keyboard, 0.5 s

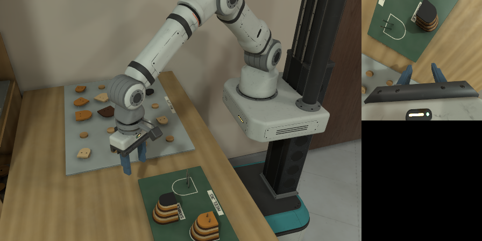R -125 600 640, 0 100 -1, -56 0 -83, 50. Base. Camera 709, 0 58 81, 100 0 0

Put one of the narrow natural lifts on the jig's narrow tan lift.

> a113 f8 w83 e42
